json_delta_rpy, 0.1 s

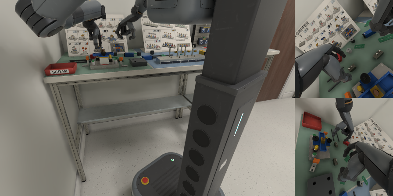R 511 -29 987, 1 1 -100, 89 46 1, 21, tips 17 21 108, 26 72 109, 6 44 75, -13 40 67. L 624 103 954, -1 0 -100, -85 53 1, 41, tips 17 -8 124, 27 -87 125, 6 -44 75, -13 -40 66. Base. Camera -278 454 1104, 68 -55 -48, -63 -78 1

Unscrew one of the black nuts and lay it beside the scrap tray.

{"right": {"grip": 0.21}, "left": {"position": {"x": -9.7, "y": 1.2, "z": 0.7}, "rotation": {"roll": 0.0, "pitch": 0.5, "yaw": -8.3}, "grip": 0.26, "thumb": {"thumb_x": 0.0, "thumb_y": -1.9, "thumb_z": 0.0}, "index": {"index_x": -0.2, "index_y": 2.1, "index_z": 0.1}}}
